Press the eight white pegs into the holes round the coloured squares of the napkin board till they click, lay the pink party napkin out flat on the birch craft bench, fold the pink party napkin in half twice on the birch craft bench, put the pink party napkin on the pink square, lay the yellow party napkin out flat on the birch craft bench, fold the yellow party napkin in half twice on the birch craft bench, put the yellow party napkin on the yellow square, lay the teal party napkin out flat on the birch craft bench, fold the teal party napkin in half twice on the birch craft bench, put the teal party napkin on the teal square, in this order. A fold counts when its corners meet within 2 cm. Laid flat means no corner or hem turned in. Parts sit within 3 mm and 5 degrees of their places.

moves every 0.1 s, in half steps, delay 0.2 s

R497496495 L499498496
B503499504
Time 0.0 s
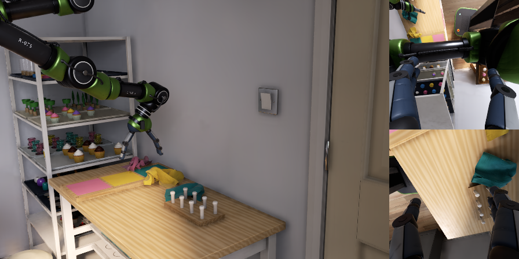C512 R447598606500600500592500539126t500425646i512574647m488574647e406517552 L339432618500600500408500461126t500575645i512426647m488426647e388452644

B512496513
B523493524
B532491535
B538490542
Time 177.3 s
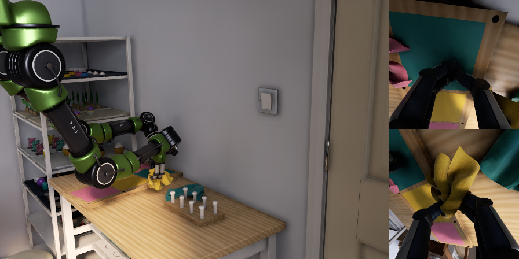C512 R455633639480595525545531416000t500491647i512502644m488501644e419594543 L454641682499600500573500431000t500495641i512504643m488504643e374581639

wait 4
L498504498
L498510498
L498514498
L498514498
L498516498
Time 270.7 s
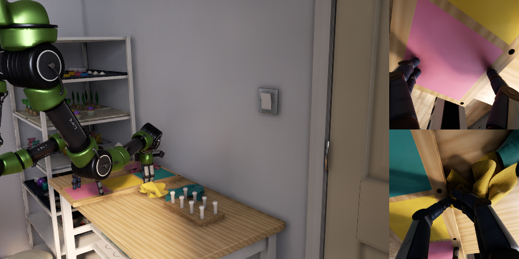C512 R445641645500600500548500412000t500492645i512503647m488504646e415591553 L386643633500600501585501448126t500573644i512429645m488428645e310601583

R489498494
R500500502
hold
hold
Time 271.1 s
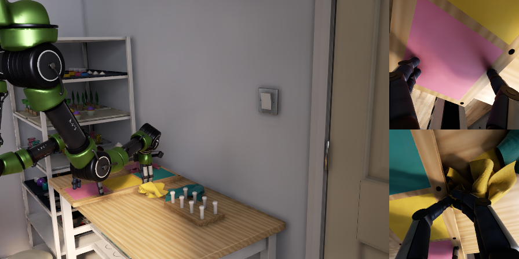C512 R444641644501600501548500412000t500491645i512503647m488503646e414592552 L386643633500600501585501448126t500573644i512429645m488428645e310601583

hold
R500500502
hold
hold
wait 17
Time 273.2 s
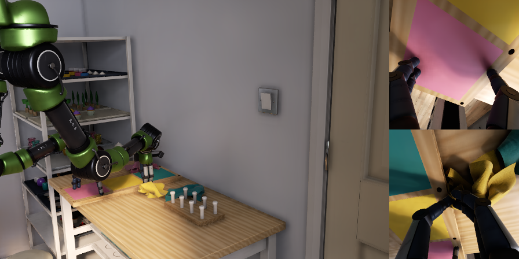C512 R445641644500600500548500412000t500492645i512503647m488503646e414592553 L386643633500600501585501448126t500573644i512429645m488428645e310601583

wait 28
R498498502
hold
hold
hold
R500500500500500502500
R500502498503502505500
R502502498507502507500
R505502497511500508500
R507504495512500511500
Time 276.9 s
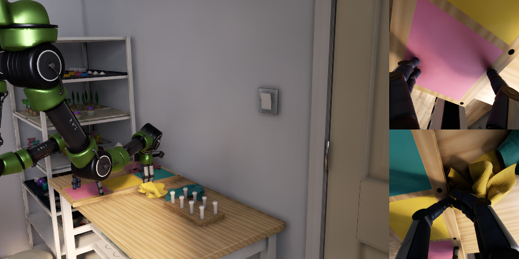C512 R445641644499600501548502412000t500492645i512503647m488503646e414591552 L386643633500600501585501448126t500573644i512429645m488428645e310601583

R509504496514500511500
R509504496514500511500
R509504496514500511500
R511506496514500511500
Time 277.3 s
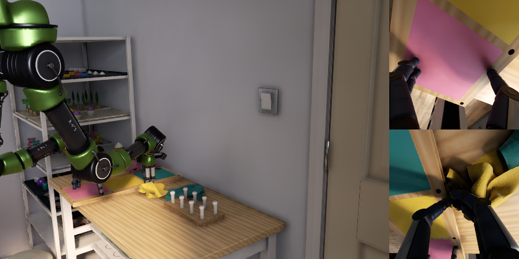C512 R446642644493599508548511413000t500492645i512503647m488503646e415592550 L386643633500600501585501448126t500573644i512429645m488428645e310601583

R511506496514502511500
R509506498513502509500
R509504498511500508500
hold
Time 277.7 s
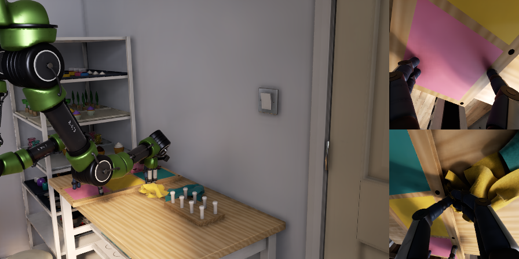C512 R448642643487598517546521414000t500492645i512503647m488503646e416593547 L386643633500600501585501448126t500573644i512429645m488428645e310601583

hold
hold
hold
hold
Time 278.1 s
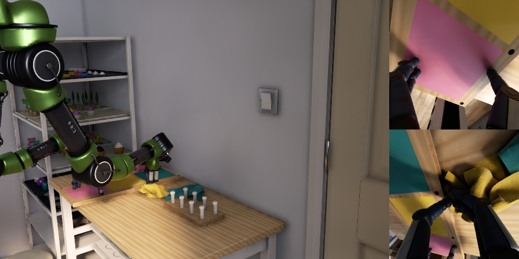C512 R448642643484597520546525415000t500492645i512503647m488503646e417594546 L386643633500600501585501448126t500573644i512429645m488428645e310601583

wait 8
R500502500
R498504498
R499504496
R499504494
hold
R499502494
R499502494
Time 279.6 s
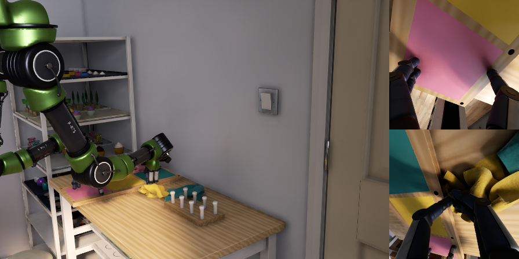C512 R448643642484597521546525415000t500492645i512503647m488503646e416594545 L386643633500600501585501448126t500573644i512429645m488428645e310601583

R500504492
R498504491
R498502491
R498502491
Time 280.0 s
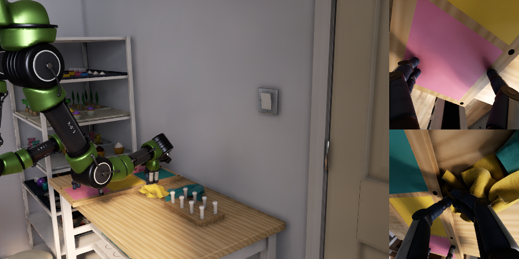C512 R449643642484597521546526415000t500491645i512503646m488503646e416594545 L386643633500600501585501447126t500573644i512429645m488428645e310601583

R498502489
R498502489
R496502489
R496502487
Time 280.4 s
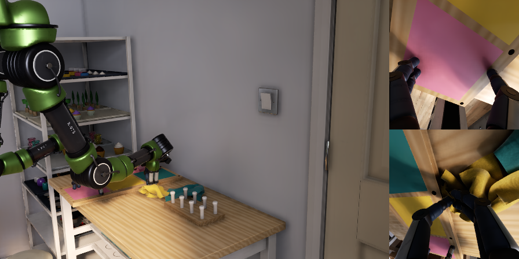C512 R449643641485597521546526415000t500491645i512503646m488503646e416595544 L386643633500600501585501447126t500573644i512429645m488428645e310601583

R496504487
R498502489
R499504494
R501504496
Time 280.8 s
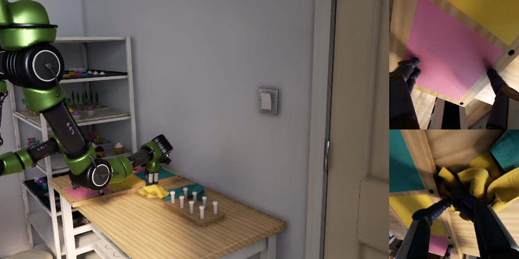C512 R448643639484597521546526415000t500492645i512502646m488503646e415595543 L386643633500600501585501447126t500573644i512429645m488428645e310601583

R500504498 L498532502
R500504498
R501504496
R501504496
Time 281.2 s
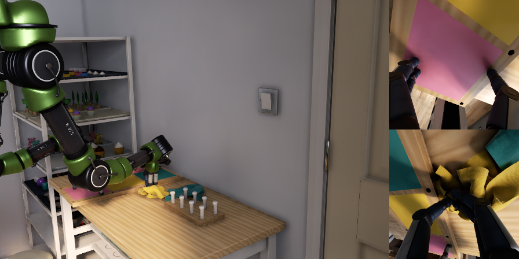C512 R448644638484597520546525415000t500492645i512502646m488503646e415596542 L386643633500600501585501447126t500573644i512429645m488428645e310601583

R501504496
R501504496
R501504496
R501504496
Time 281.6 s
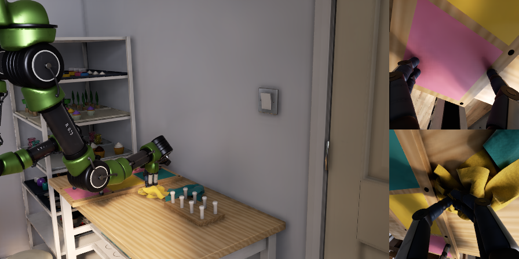C512 R448644637484597520546525415000t500492645i512502646m488503646e415596541 L386643633500600501585501447126t500573644i512429645m488428645e310601583

R501504496
hold
R500504498
R501504496
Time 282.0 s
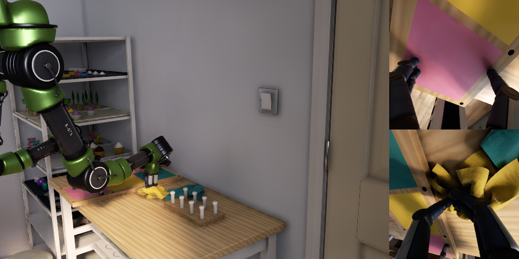C512 R448644636484597520546525415000t500492645i512502646m488503646e414596540 L386643633500600501585501447126t500573644i512429645m488428645e310601583

R499504496
R499504496
R499504496
hold
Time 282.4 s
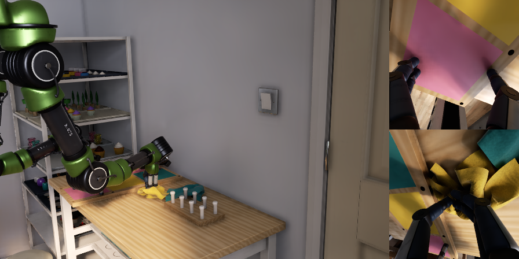C512 R448644635484597520546525415000t500492645i512502646m488503646e414597540 L386643633500600501585501447126t500573644i512429645m488428645e310601583

R501506496
R501506496
R501506496
R501504496500500500500
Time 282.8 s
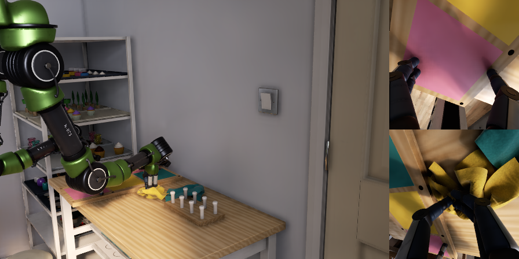C512 R448645634484597520546525415000t500492645i512502646m488503646e414597539 L386643633500600501585501447126t500573644i512428645m488428645e310601583

hold
R500504498
hold
hold
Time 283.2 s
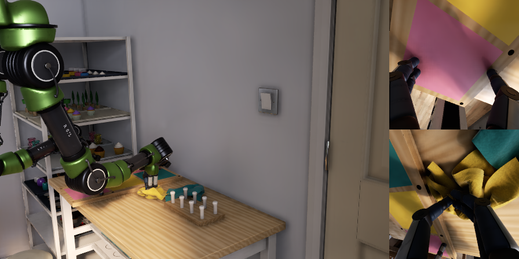C512 R448645633484597521546526415000t500492645i512502646m488503646e413597538 L386643633500600501585501447126t500573644i512428645m488428645e310601583

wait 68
R498504500
R498504498
R497504495
R497502493
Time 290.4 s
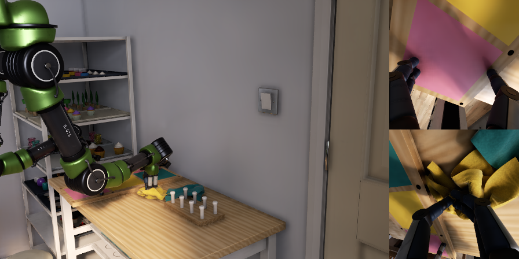C512 R448645633484597521546526415000t500492645i512502646m488503646e413597538 L386643633500600501585501447126t500573644i512428645m488427645e310601583

R497502493
R498502491
R498502491
R498502491
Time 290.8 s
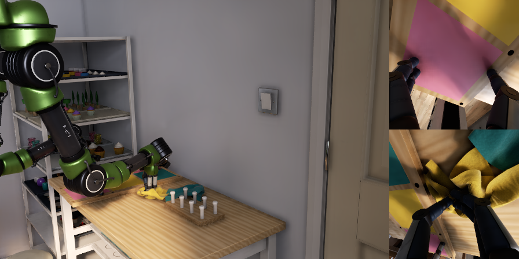C512 R448644632484597521546526415000t500492645i512502646m488503646e413598537 L386643633500600501585501447126t500573644i512428645m488427645e310601583

R499500494
R499500494
R499500494
R499500494
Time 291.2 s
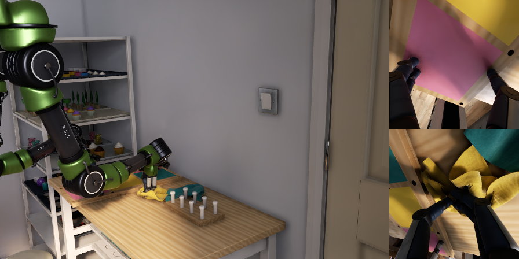C512 R448644630484597521546526415000t500492645i512502646m488503646e412598536 L386643633500600501585501447126t500573644i512428645m488427645e310601583

R499500494
R499500494
R499500494
R500500492
